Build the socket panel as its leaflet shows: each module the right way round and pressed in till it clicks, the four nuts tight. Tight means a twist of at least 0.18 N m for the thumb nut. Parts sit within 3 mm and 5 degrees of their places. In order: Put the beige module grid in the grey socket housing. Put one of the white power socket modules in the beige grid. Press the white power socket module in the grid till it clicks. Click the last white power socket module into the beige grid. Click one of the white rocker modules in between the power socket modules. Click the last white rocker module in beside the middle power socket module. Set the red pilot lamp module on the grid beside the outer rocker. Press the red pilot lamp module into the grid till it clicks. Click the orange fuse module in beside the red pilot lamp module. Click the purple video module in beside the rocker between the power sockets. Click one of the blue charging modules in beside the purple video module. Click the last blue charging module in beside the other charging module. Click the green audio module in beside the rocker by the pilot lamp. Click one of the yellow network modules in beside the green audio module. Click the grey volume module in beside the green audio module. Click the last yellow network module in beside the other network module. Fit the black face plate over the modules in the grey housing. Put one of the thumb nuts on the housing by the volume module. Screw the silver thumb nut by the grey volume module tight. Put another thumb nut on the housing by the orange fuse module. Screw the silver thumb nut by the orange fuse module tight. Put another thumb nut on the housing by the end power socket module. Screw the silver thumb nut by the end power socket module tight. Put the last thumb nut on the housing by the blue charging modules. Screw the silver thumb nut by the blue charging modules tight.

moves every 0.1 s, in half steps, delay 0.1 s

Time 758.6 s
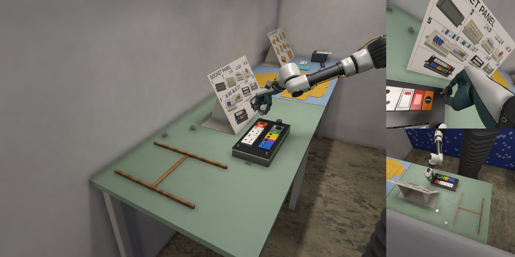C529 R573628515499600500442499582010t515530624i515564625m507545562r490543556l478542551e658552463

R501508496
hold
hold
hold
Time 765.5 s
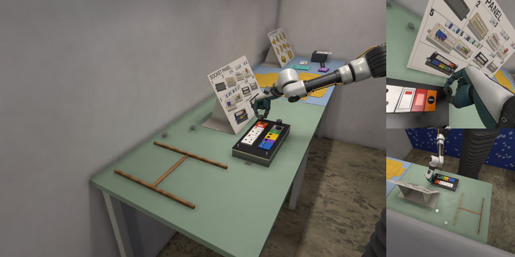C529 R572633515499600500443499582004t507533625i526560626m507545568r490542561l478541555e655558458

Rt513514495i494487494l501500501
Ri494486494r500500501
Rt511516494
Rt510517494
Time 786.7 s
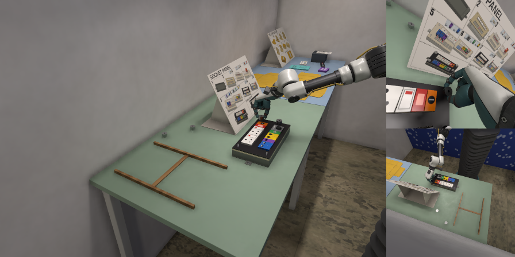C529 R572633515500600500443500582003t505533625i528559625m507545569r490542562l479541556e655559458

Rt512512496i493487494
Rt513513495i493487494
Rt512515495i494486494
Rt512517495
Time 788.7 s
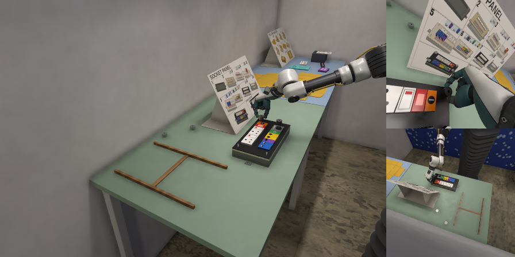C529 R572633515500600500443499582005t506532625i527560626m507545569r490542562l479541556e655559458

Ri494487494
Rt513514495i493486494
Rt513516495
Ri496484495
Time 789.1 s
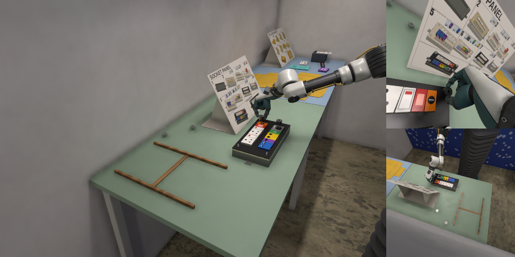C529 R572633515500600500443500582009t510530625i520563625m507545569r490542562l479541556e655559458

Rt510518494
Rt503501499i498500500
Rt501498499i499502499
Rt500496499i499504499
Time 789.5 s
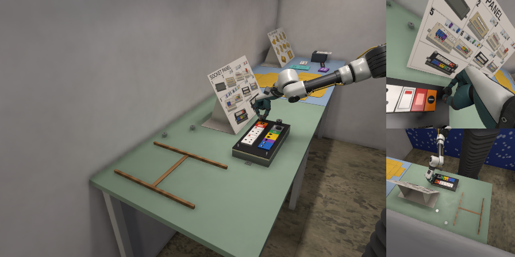C529 R573633515500600500443499582011t518528625i515564626m507545569r490542562l479541556e655559458

Rt497498500i502503500
Rt492499500i508501500
R500498498t487503500i513497500
Rt486506500i513494500
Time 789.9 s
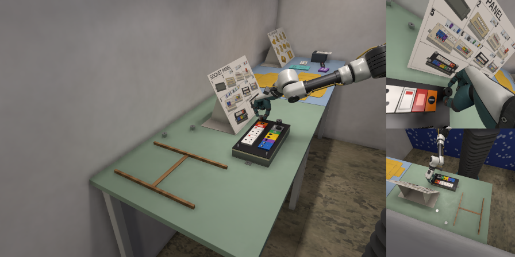C529 R572633515500600500443500582015t513526624i520567625m507545569r490542562l479541556e655559458

Rt492507500i507493500
Rt501511499i499490498
Rt509515498i494486496
Rt511515497i493485495
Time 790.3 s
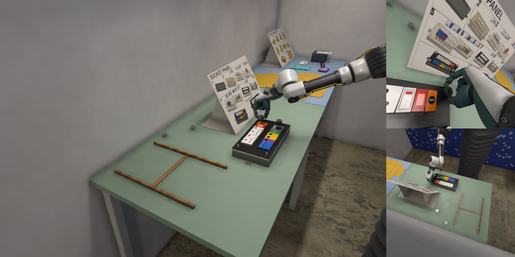C529 R572634515500600500443500582003t503534624i529559625m507545569r490542562l479541556e655559458

Rt513511498i494489496
Ri494489496
Rt513511497i494488495
Rt513513496i494488495
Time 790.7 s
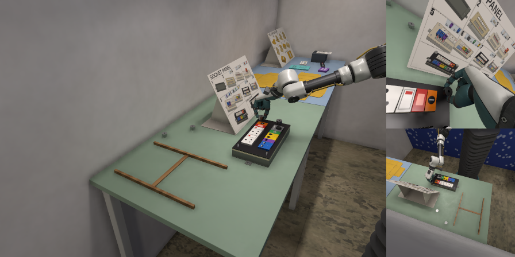C529 R572634515500600500443500582005t506532625i526559625m507545569r490542562l479541556e655559458

R501496496t513514495i494487494
Ri494486494
Rt511516494
Rt509517494i498484494
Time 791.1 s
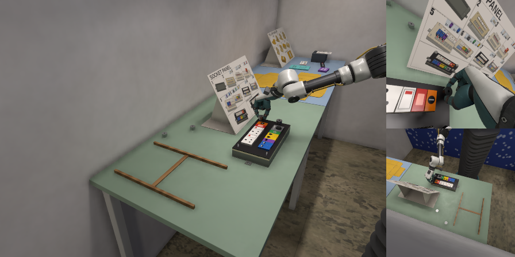C529 R572634515500600500443500582009t514530625i519562625m507545569r490542562l479541556e655559458

Ri500484495
Rt502499500i498502500
Rt501496500i498505500
Rt500496500i500504500
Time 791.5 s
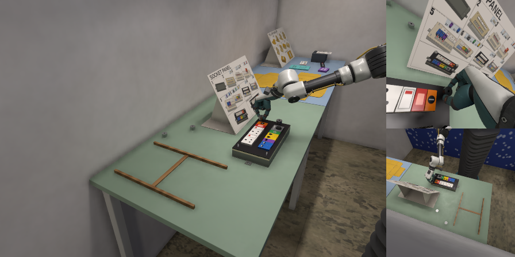C529 R573634515499600500443499582011t518528625i516564625m507545569r490542562l479541556e655559458

Rt494498500i505502500
Rt489501500i511499500
Rt485505500i513495500
Rt490507499i510494499
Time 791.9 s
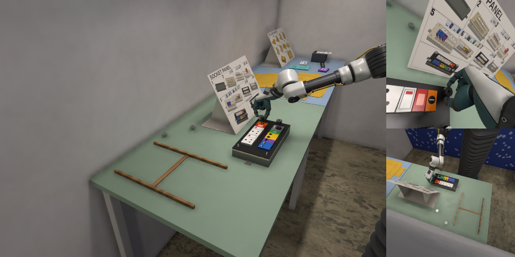C529 R572634515500600500443500582014t510526625i523566625m507545569r490542562l479541556e655559458

Rt498509499i503491499
Rt507513498i496487497
Rt510515497i492485495
Rt512511499i493488496
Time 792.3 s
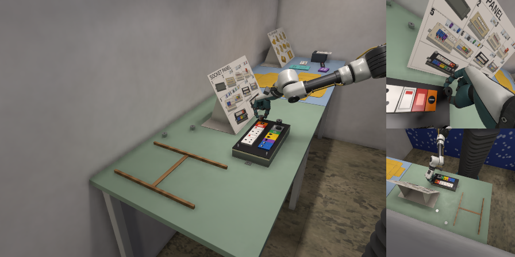C529 R572634515500600500443500582003t505534624i529558625m507545569r490542562l479541556e655559458

Rt512511498
Rt512512497i495488495
Rt512513496
Rt512513495i494487494
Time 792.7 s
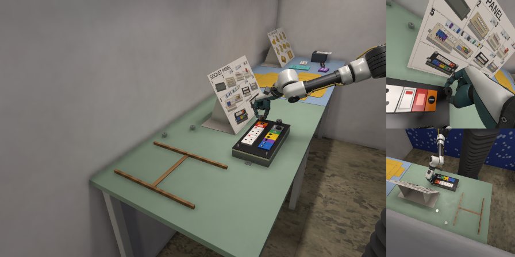C529 R572633515500600500443500582005t507532625i526560626m507545569r490542562l479541556e655559458

Rt512514495i494486494
Rt512515495i494486494
hold
Rt509518495i499484495
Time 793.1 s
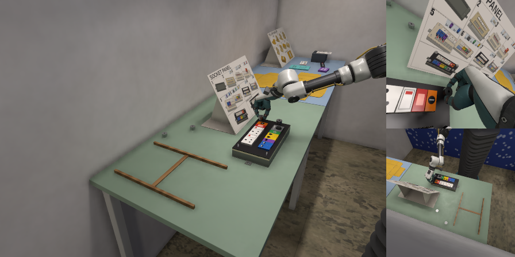C529 R572634515500600500443500582009t514529625i518563625m507545569r490542562l479541556e655559458

Rt503501499i498500500
Rt502497499i499503500
Rt501496499i499504499
Rt497498500i503502500
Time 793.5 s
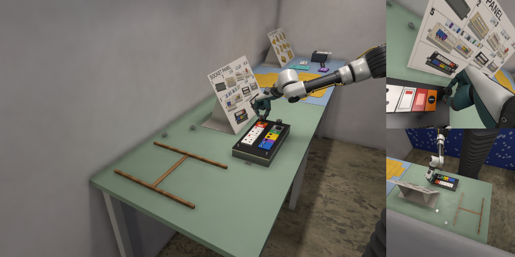C529 R573634515500600500443500582013t518527624i515566625m507545569r490542562l479541556e655559458

Rt491500500i509500500
Rt486504500i513497500
Rt486506500i512494500
Rt494508500i506493499
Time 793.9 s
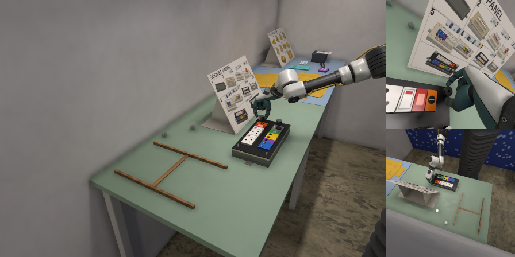C529 R572634515500600500443500582012t507528624i526565625m507545569r490542562l479541556e655559458

Rt503511499i498489498
Rt510515498i493485496
Rt513511498i493487496
hold
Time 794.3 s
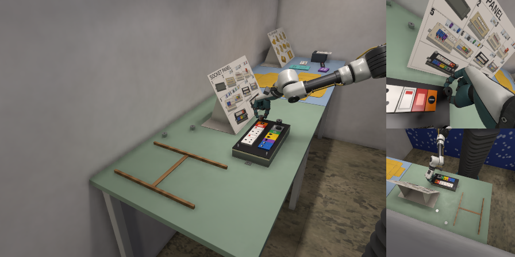C529 R572634515499600500443500582003t504534624i528559625m507545569r490542562l479541556e655559458

Rt512511497i494488495
Rt512512497
Rt513513496i494487494
Rt513514495i494487494
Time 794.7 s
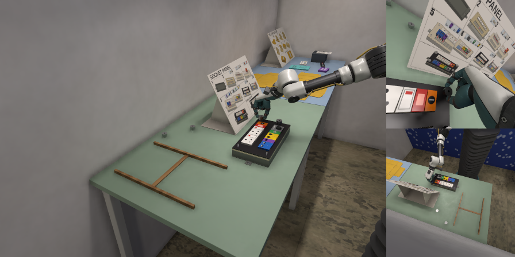C529 R572634515499600500443499582006t507532625i525560625m507545569r490542562l479541556e655559458

Rt513515495i494486494
hold
Ri498484495
Rt504501499i497499500
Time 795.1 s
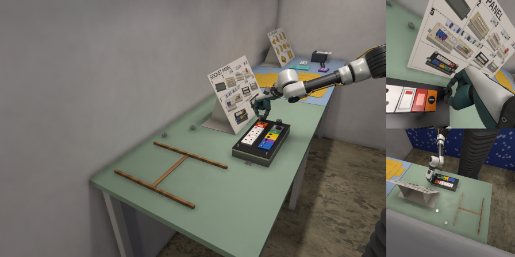C529 R572634515500600500443500582010t514529625i518563625m507545569r490542562l479541556e655559458

Rt503499499i497502500
Rt503497499i498503499
Rt500498499i501503499
Rt494499500i507501500
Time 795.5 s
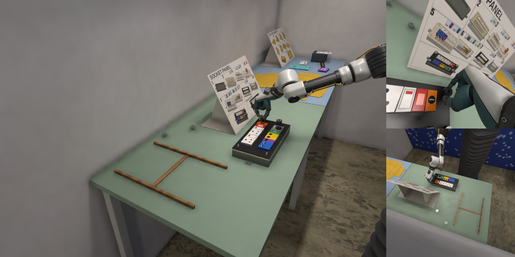C529 R572634515499600500443500582014t518527624i515566625m507545569r490542562l479541556e655559458

Rt488502500i512498500
Rt486505500i513495500
Rt491507500i508493500
Rt500510500i501491499
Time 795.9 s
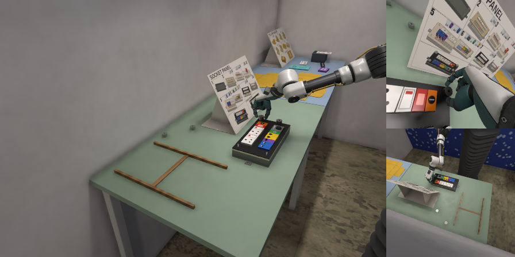C529 R572634515500600500443500582010t504529624i529564625m507545569r490542562l479541556e655559458

Rt508514499i495486497
Rt511516497i493485495
Rt512511498i493487496
Rt512511497i493488495
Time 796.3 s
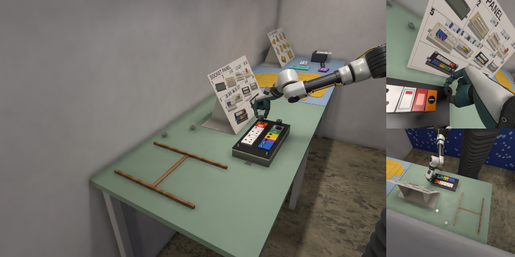C529 R572634515500600500443500582003t505534625i528559625m507545569r490542562l479541556e655559458

Rt512511497
R500498498t512513496i494487494
Rt512514495
Rt513515495i495486494
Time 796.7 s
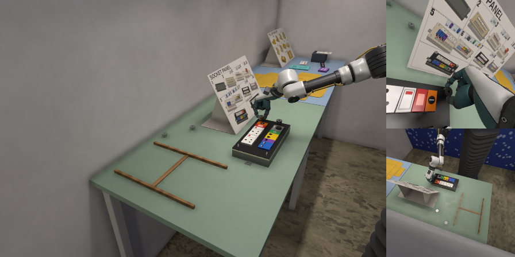C529 R572634515499600500443500582007t508531625i524561625m507545569r490542562l479541556e655559458

Ri495485494
Rt511517494
Rt509518494
Rt503501499i498501500
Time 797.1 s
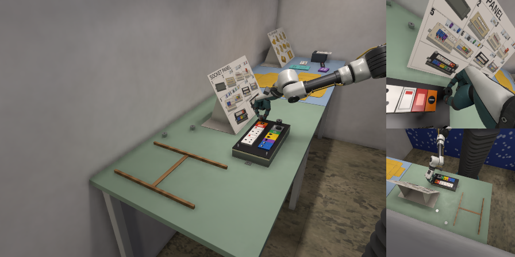C529 R572634515500600500443500582010t515529625i516563625m507545569r490542562l479541556e655559458

Rt502498500i498504500
Rt501497500i500504500
Rt497498500i504502500
Rt490501500i510499500
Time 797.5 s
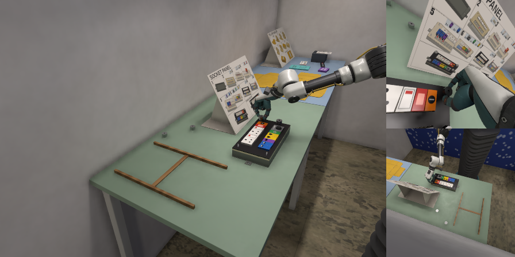C529 R573634515500600500443500582015t517526625i515567625m507545569r490542562l479541556e655559458

Rt486504500i513496500
Rt488506500i512494500
Rt496508499i504492499
Rt505513498i497488497
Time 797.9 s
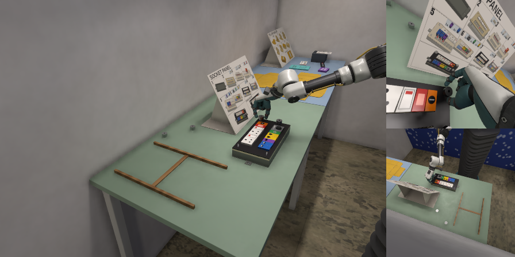C529 R572634515500600500443500582009t503530625i530563626m507545569r490542562l479541556e655559458

Rt510516497i492485495
Rt513512498i493487496
hold
hold
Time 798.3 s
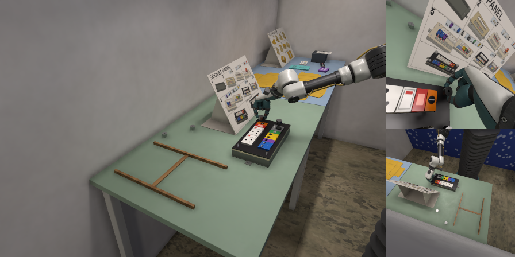C529 R572634515500600500443500582004t505533625i527560626m507545569r490542562l479541556e655559458

Rt512513496i494487494
Rt513513496
Rt513514495i493486494
Rt513516494
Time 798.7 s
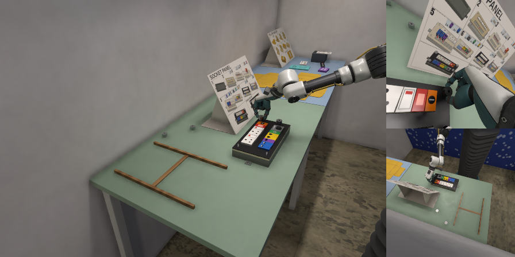C529 R572634515499600500443500582007t509531625i524562625m507545569r490542562l479541556e655559458

Ri496484494
Rt510518494i498484494
Rt504501500i497499500
Rt501498500i498502500
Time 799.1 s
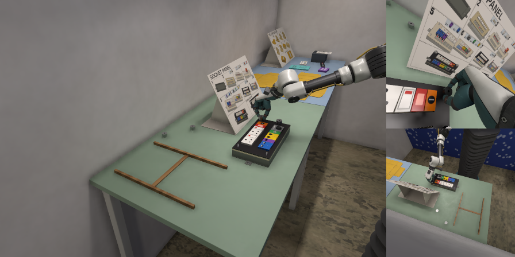C529 R573634515500600500443500582010t518529625i516563625m507545569r490542562l479541556e655559458

Rt500497500i499504500
Rt498498499i503503499
Rt492499499i508501499
Rt487503500i513497500
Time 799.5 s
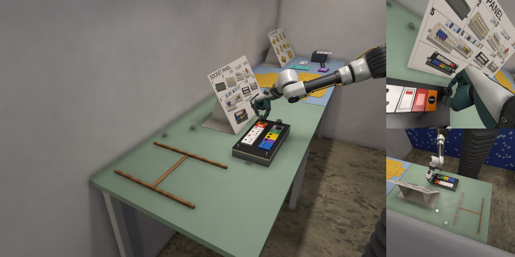C529 R572634515499600500443500582015t517526624i517567625m507545569r490542562l479541556e655559458

Rt486505500i513494500
Rt492507500i507493500
Rt501511499i499490498
Rt509515498i494486496
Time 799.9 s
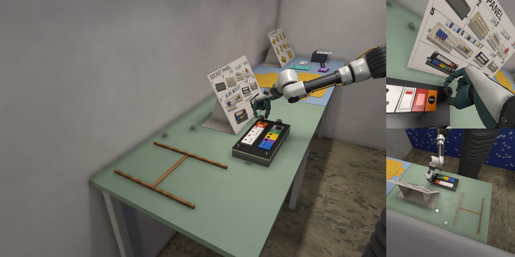C529 R572634515500600500443500582006t503532624i530561625m507545569r490542562l479541556e655559458

Rt511515497i493485495
Rt513511498i494488496
hold
Rt513511497i493488495
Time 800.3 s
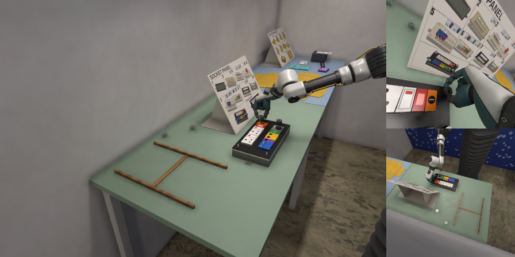C529 R572634515500600500443500582003t506534624i528559625m507545569r490542562l479541556e655559458

Rt513512496i493488495
Rt512513495i493487494
Rt512515495
Ri496485494
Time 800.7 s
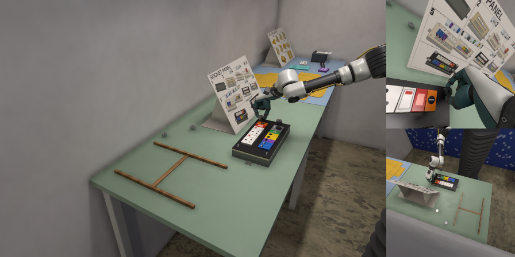C529 R572634515500600500443499582008t511530625i522562625m507545569r490542562l479541556e655559458

Ri497485495
Rt507517494
Rt503499499i498502500
Rt501496499i499504500
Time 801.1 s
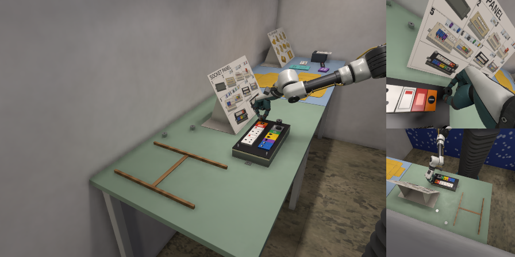C529 R573634515500600500443500582009t518530625i516563625m507545569r490542562l479541556e655559458

Rt499496500i500504500
Rt494498500i505502500
Rt489501500i511499500
Rt486505500i513495500
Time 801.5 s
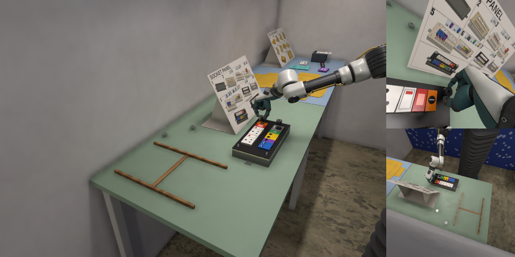C529 R572634515499600500443500582015t514526624i518567625m507545569r490542562l479541556e655559458

Rt490507500i510494500
Rt498509500i503492499
Rt506513498i496488496
Rt511515497i493485495
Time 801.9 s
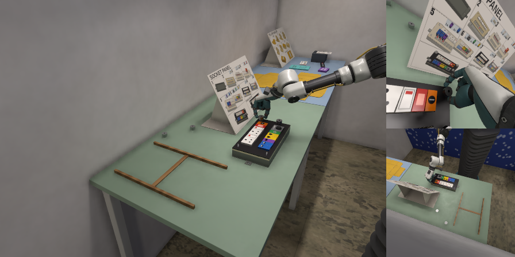C529 R572634515500600500443500582004t504533624i529560625m507545569r490542562l479541556e655559458

Rt512511498i493488496
Rt512510498
Rt512511497
Rt512512496i494487495
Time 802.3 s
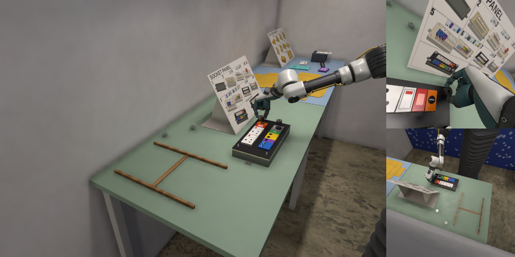C529 R572634515500600500443500582005t507533625i526560626m507545569r490542562l479541556e655559458

Rt512514495i494487494
Rt512515495i494486494
Rt511516495
Rt510517494i497485494
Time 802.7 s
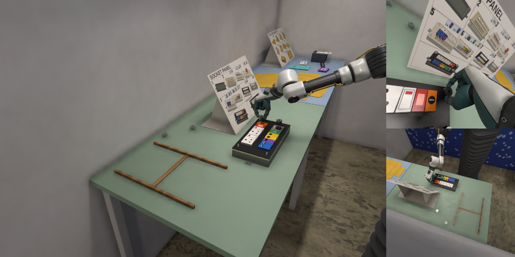C529 R572634515499600500443500582009t512530625i520562625m507545569r490542562l479541556e655559458

Ri499484495
Rt503501499i497500500
Rt501498500i499503500
Rt501497500i500504500
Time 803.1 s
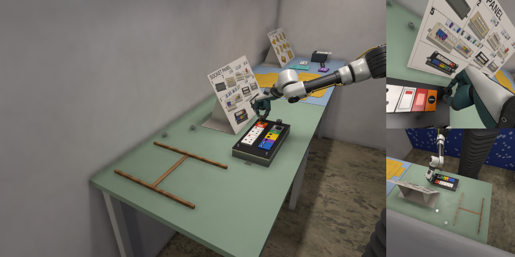C529 R572634515499600500443500582011t517528624i515564626m507545569r490542562l479541556e655559458

Rt497498499i503503499
Rt491500500i509500500
Rt486503500i513497500
Rt487506500i512494500
